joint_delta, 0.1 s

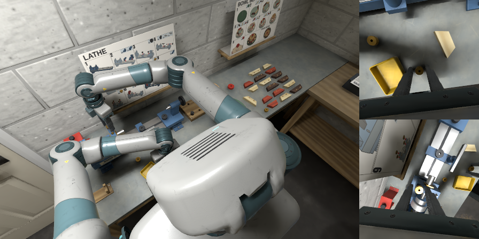R joints 88 4 -88 80 -93 92 -30, 621 79 200, 0 0 -100, -97 -26 0, 38. L joints 70 5 -102 114 66 -86 112, 380 -80 21, 0 0 -100, 0 -100 0, 39. Torso joints 805. Base. Camera 49 83 926, 47 -34 -82, -57 -82 1

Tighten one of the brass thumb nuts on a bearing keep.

R500500500500500500499500 B500500500
